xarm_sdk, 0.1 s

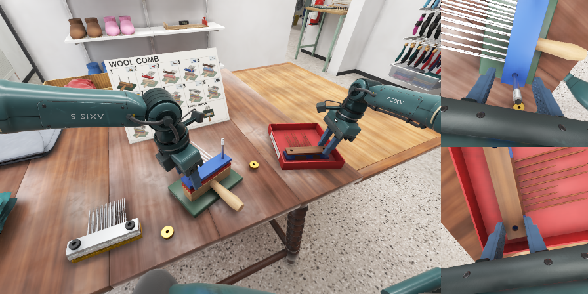R 506 -509 43, 5 20 -98, 97 -23 0, 31. L 453 -38 102, 7 -14 -99, -89 -46 0, 60. Base. Camera 111 -24 489, 73 -21 -65, -28 -96 0
right.set_servo_cartesian([505.8, -508.7, 42.6, 179.9, -11.9, 76.6])
right.set_gripper_position(242)
left.set_servo_cartesian([453.0, -37.6, 102.3, 179.8, -9.2, -62.6])
left.set_gripper_position(462)
base.move(0.0, 0.0, 0.0)

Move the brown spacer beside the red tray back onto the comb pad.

right.set_servo_cartesian([506.8, -509.0, 83.6, 179.9, -11.9, 76.7])
right.set_gripper_position(2)
left.set_servo_cartesian([450.3, -32.6, 137.3, 179.8, -9.2, -62.6])
base.move(-0.2, 0.1, 0.0)
